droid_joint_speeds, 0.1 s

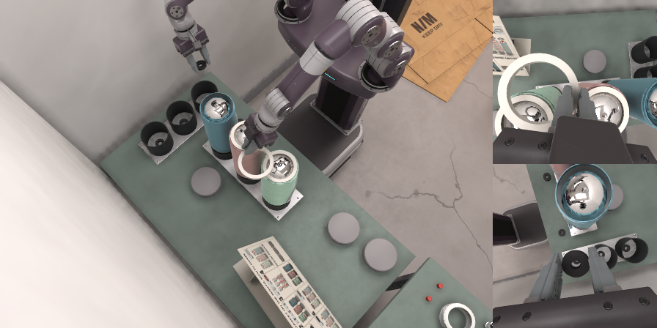R joints 18 26 -3 108 -158 -54 -116, 441 -243 447, 3 31 -95, 100 -9 1, 39. L joints -13 28 0 111 5 15 -8, 533 75 427, 44 -13 -89, -28 -96 0, 11. Torso joints 741. Base. Camera 838 442 1574, -22 -27 -94, -72 70 -4

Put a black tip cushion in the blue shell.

[0.04, 0.04, -0.02, -0.08, -0.02, -0.07, -0.01, 0.69, -0.30, -0.11, 0.05, 0.09, 0.29, -0.01, -0.43, 1.00, 0.000, 0.000, 0.000, 0.00]
